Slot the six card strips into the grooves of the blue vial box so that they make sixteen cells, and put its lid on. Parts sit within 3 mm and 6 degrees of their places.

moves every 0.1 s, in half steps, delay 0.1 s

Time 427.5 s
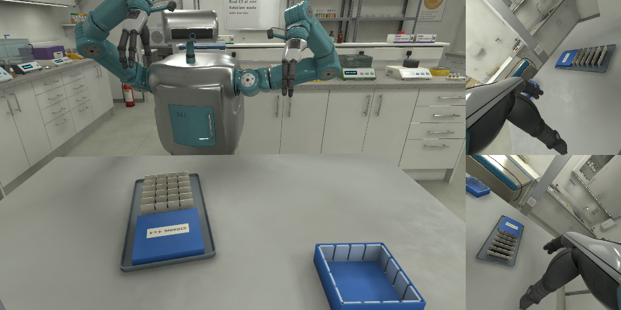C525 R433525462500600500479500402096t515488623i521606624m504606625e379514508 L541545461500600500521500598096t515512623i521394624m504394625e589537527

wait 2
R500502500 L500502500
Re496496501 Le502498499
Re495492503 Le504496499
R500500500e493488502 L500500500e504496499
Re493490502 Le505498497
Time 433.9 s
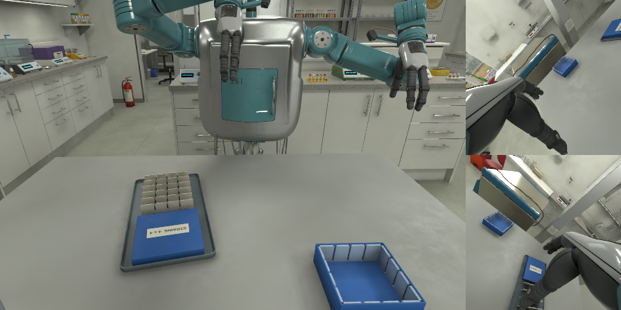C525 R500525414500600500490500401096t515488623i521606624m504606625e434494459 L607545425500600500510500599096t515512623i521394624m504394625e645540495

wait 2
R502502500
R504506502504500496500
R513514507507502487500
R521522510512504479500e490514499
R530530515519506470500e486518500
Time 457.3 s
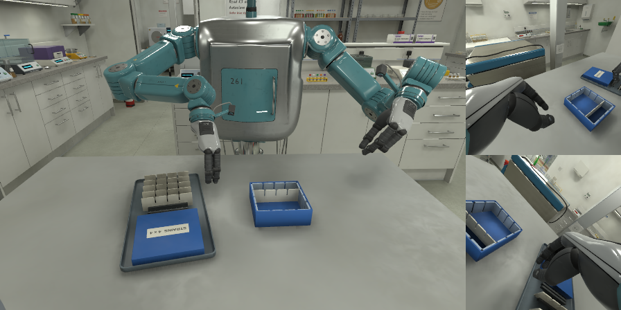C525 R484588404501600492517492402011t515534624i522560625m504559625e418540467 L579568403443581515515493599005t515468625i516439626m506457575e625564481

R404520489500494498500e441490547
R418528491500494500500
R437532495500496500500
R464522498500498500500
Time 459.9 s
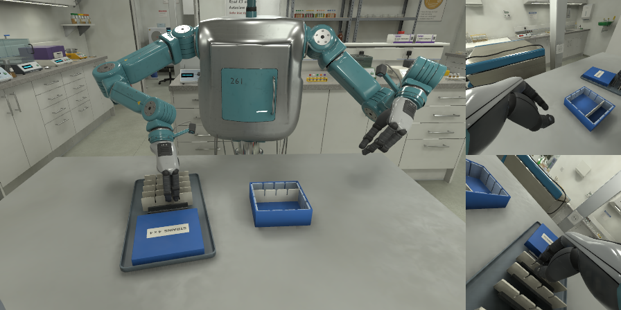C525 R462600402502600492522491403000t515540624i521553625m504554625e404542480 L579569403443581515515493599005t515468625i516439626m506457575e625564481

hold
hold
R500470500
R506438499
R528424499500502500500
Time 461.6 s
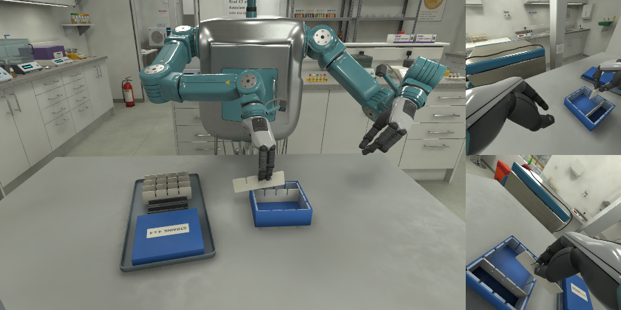C525 R522584400504600492508491401000t515540624i521553626m504553625e447540456 L579569403443581515515493599005t515468625i516439626m506457575e625564481

R566516500500504498500e570486494
R540510497e538486498
R514504498
R500500500
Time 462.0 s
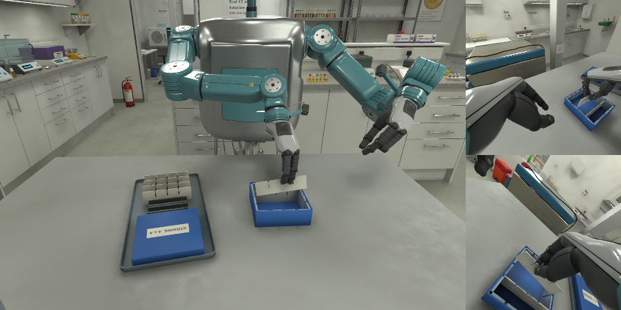C525 R533587400504600492505492400000t515540624i521553626m504553625e461538455 L579569403443581515515493599005t515468625i516439626m506457575e625564481

hold
hold
hold
R500494500499500506500
R500490502499500512500
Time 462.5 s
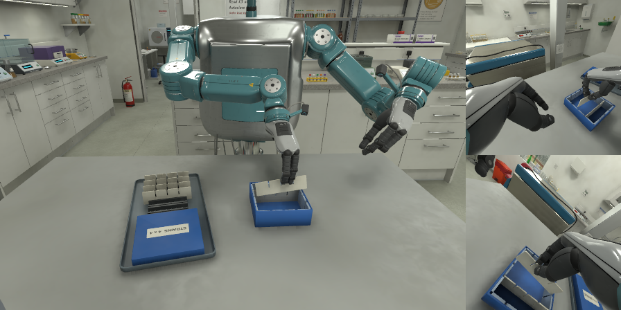C525 R533587400504600492505492401000t515540624i521553626m504553625e461538455 L579569403443581515515493599005t515468625i516439626m506457575e625564481

R502496502500498516500
R502506502500498518500
R502506500499498512500
R500502500
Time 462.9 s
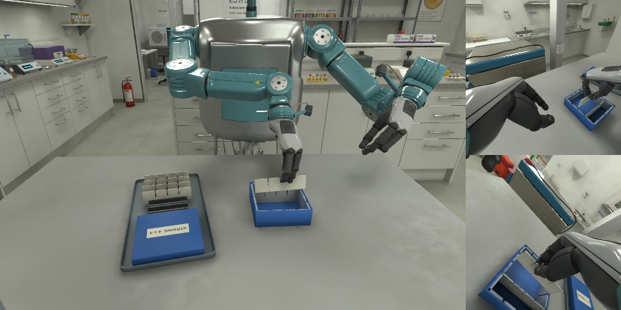C525 R533586400495600492507492401000t515540624i521553626m504553625e466536455 L579569403443581515515493599005t515468625i516439626m506457575e625564481

hold
Rt499505498
hold
R500508500
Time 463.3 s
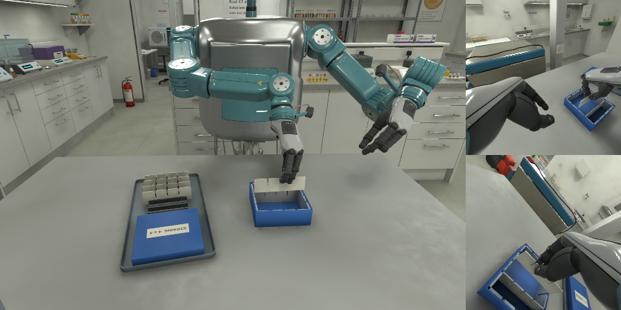C525 R533586400492599491508492401000t515540624i521553626m504553625e466536455 L579569403443581515515493599005t515468625i516439626m506457575e625564481

R498518498
R496516496
R494508497
R498504498498500504500
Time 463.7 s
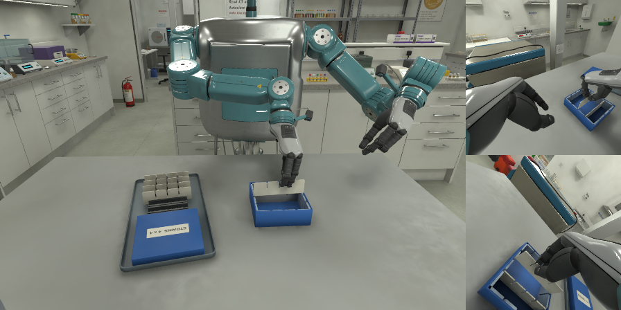C525 R533589400492599491508492401000t515540624i521553626m504553625e466537455 L579569403443581515515493599005t515468625i516439626m506457575e625564481

R502504500499500506500
R504504504
R503504506500500502500
R502506502
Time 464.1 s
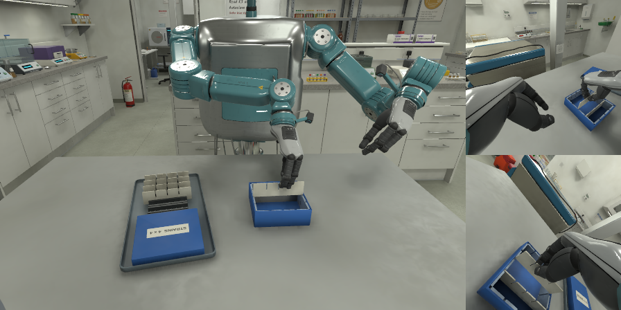C525 R533590400489599491508491401000t515540624i521553626m504553625e467537456 L579569403443581515515493599005t515468625i516439626m506457575e625564481

R502504498
R502504498
R500504502
R500504502
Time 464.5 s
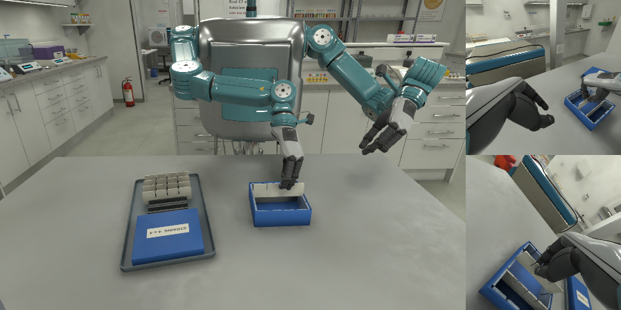C525 R533591400489599491508492401000t514540624i521553626m504553625e468538456 L579569403443581515515493599005t515468625i516439626m506457575e625564481

hold
hold
hold
R500512500
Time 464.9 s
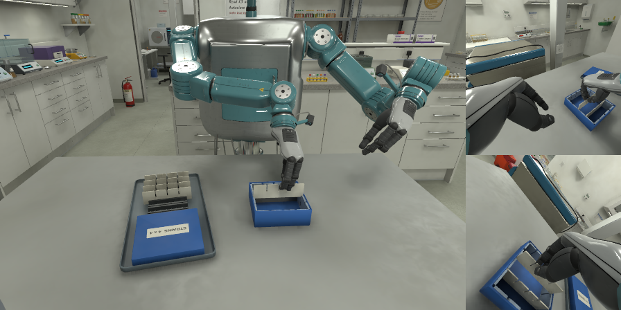C525 R533591400489599491508492401000t514540624i521553626m504553625e468538456 L579569403443581515515493599005t515468625i516439626m506457575e625564481

R500524498
R500532498
R500534500
R500528500
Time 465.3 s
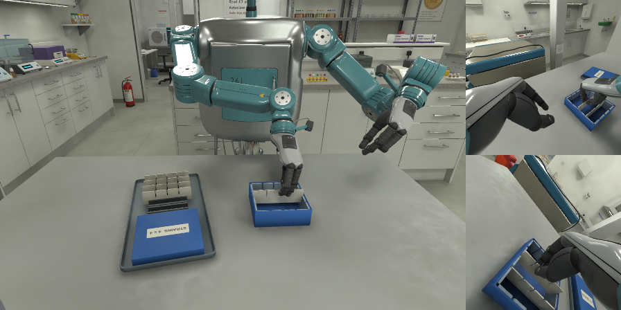C525 R533596400489599491508492401000t514540624i521553626m504553625e469540457 L579569403443581515515493599005t515468625i516439626m506457575e625564481

R500520500e506502499
Re504498498
hold
R498500500
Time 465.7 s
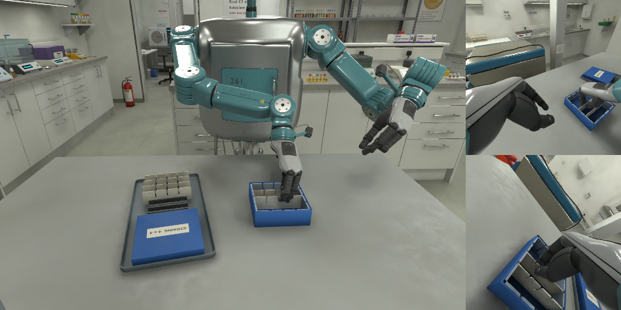C525 R533600400489599491508492401000t514540624i521553626m504553625e469542457 L579569403443581515515493599005t515468625i516439626m506457575e625564481

hold
Rt500504499i500497499
Rt500501500i500499500m500499500
R500502498t500499500i500501500m500501500
Rt500499500i500501500m500502500
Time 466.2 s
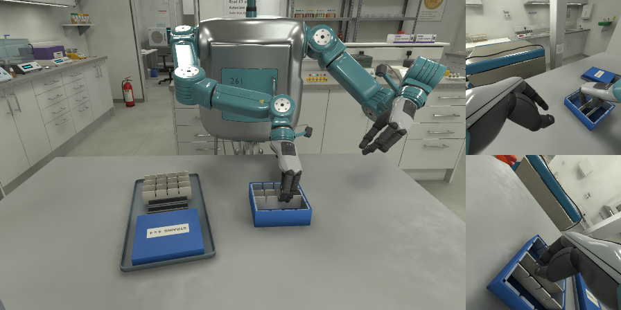C525 R533600400489599491508492401000t514539624i521554626m503553625e469542457 L579569403443581515515493599005t515468625i516439626m506457575e625564481

R500500500t500498500i500502500m500503500
Rt500498500i500503500m500503500
R500492500t500495500i500506500m500505500
R500468500t501497500
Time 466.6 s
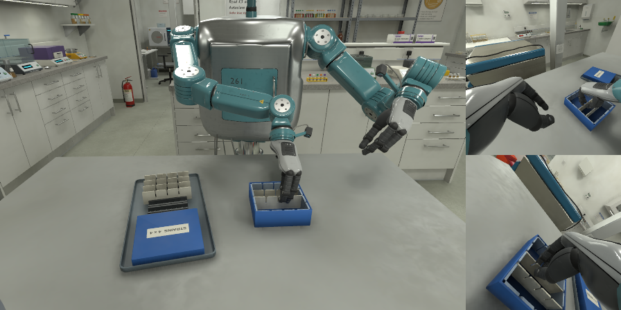C525 R533600400489599491508492401004t514537624i521556626m503557625e469542457 L579569403443581515515493599005t515468625i516439626m506457575e625564481

R494444499i500503500
R464440502t501499500
R430454508502496498500
R405474511502494496500m501500500e387486495
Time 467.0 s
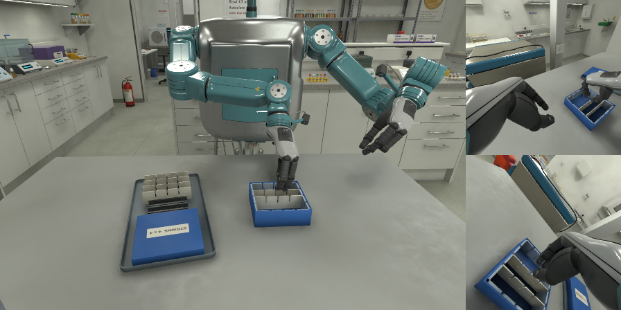C525 R528589400489599490509491401011t515534624i521560626m503560625e465538455 L579569403443581515515493599005t515468625i516439626m506457575e625564481

R393488514501494494500e378492506
R391496515501494494500e377496518
R391502515504494496500e383498530
R387504515504494496500e386496539
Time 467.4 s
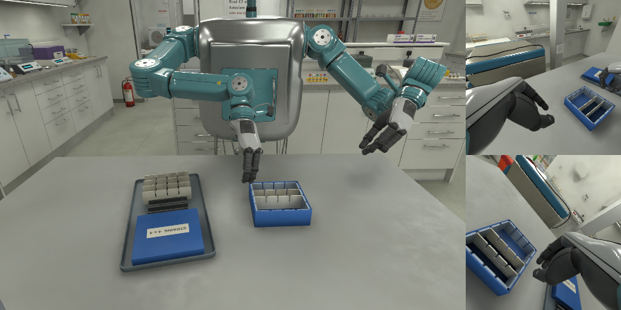C525 R506587403494599490513491401011t515534624i521560626m504560625e440536456 L579569403443581515515493599005t515468625i516439626m506457575e625564481

R385502517502492496500e387494549
R385502519501492494500e392492557
R389504517501494494500e401490564
R393510516502494496500e413490566
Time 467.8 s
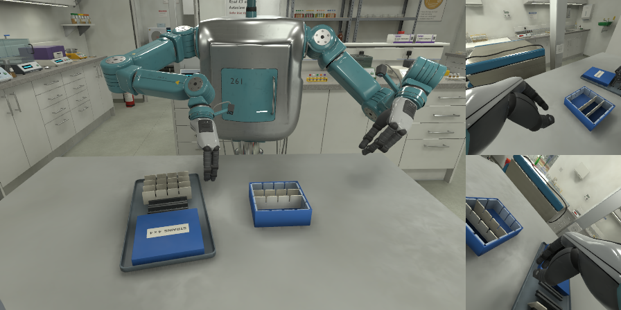C525 R483587407498600491518491402011t515534624i521560626m504560625e416535466 L579569403443581515515493599005t515468625i516439626m506457575e625564481

R401518515502494496500e427492567
R417530514502496496500e444498559
R435534510502496496500
R462524504
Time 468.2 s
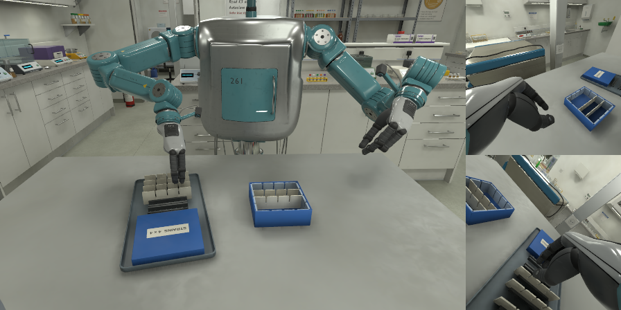C525 R463592410502600491521491403011t515534624i521560626m504560625e400534480 L579568403443581515515493599005t515468625i516439626m506457575e625564481

R486510502
hold
hold
R500516498
R500532496
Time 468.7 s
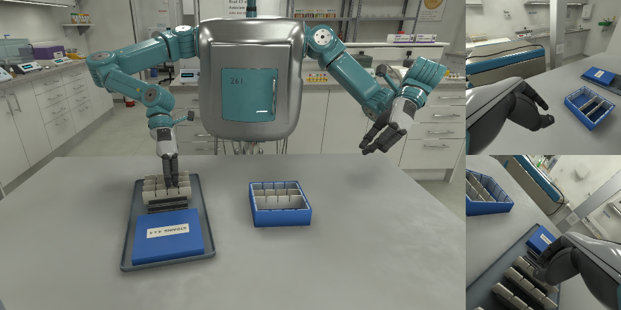C525 R460594410502600492522491403011t515534624i521560626m504560625e398534483 L579569403443581515515493599005t515468625i516439626m506457575e625564481

R502534496
R502524498
R502512500
R500506500
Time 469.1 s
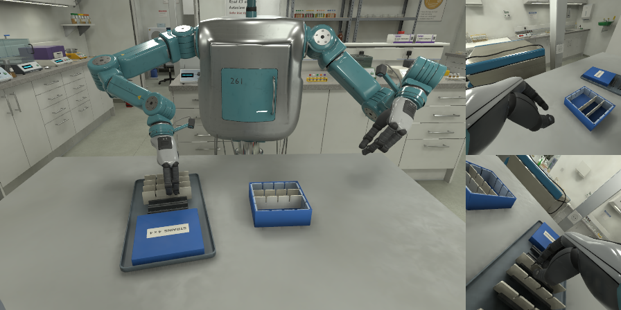C525 R460600410502600492522492403011t515534624i521560626m504560625e399537483 L579569403443581515515493599005t515468625i516439626m506457575e625564481

hold
hold
Rt500502500i500496500m500497500
Rt500505500i500494500m500495500
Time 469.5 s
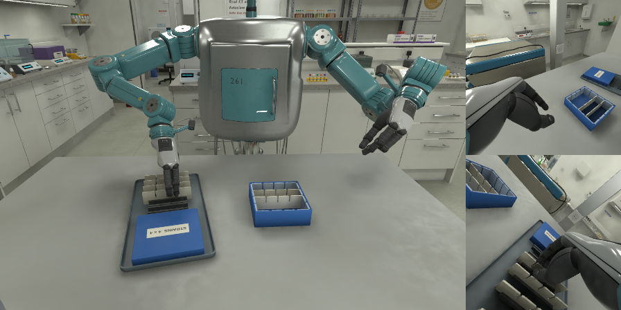C525 R461600410502600492522492403011t515534624i521560626m504560625e399537483 L579569403443581515515493599005t515468625i516439626m506457575e625564481

Ri500493500
Rt500504500i500493499m500495500
Rt500504500m500495500
Rt500501500i500498499m499500500
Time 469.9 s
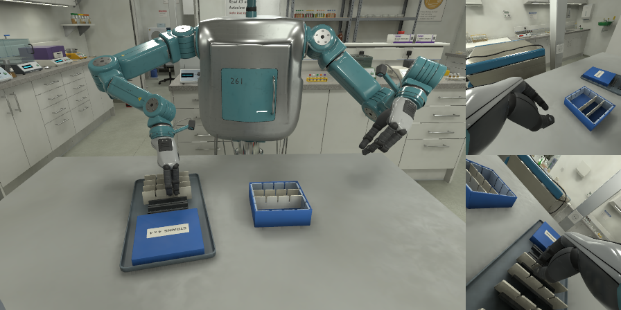C525 R460600410502600492522491403000t515538625i521553626m504554625e399537483 L579569403443581515515493599005t515468625i516439626m506457575e625564481

Rt500505498i500496499m500500499
Rt500506498
Rt501507498i500494498m500498499
R500496500
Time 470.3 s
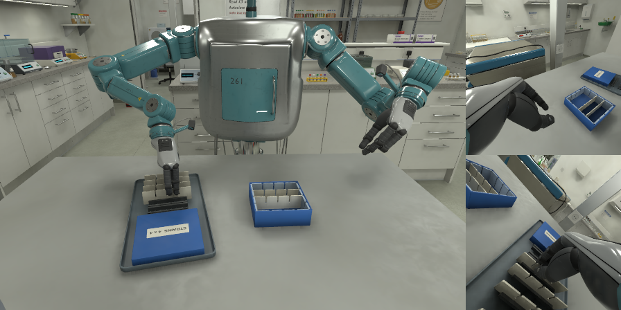C525 R460600410502600492522491403000t515539624i521553626m504554625e399537483 L579569403443581515515493599005t515468625i516439626m506457575e625564481

R500472500
R502446500
R520428498500502500500t500506498
R541426491e518470468
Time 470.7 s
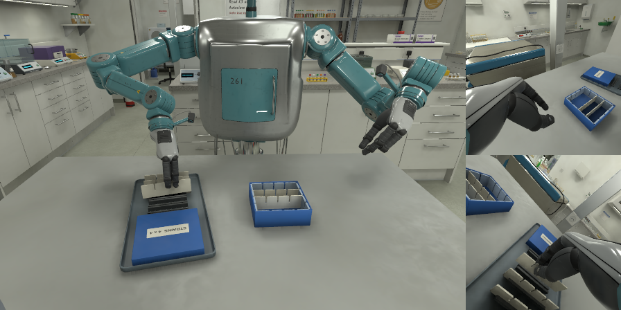C525 R461593409502600492522491403000t515539624i522552626m504553625e398535483 L579569403443581515515493599005t515468625i516439626m506457575e625564481

R571452484500504502500e540482447
R590482480500506502500e563502436
R600498478500506502500e575512435
R602498476500506500500e583512438
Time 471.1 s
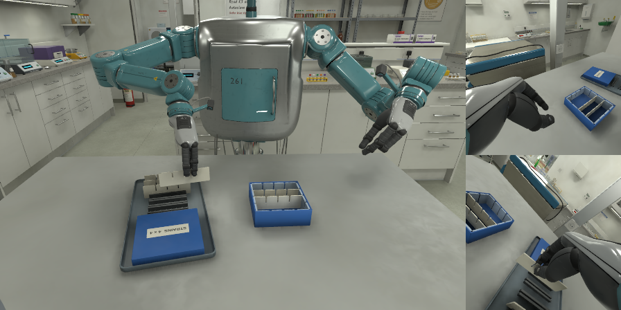C525 R476585406501600492519492402000t515539624i522552626m504553625e406532473 L579569403443581515515493599005t515468625i516439626m506457575e625564481

R602496476500508500500e590510441
R602494474498508502500e595506449
R602496476498506502500e600504456
R604498478498506500500e603502464
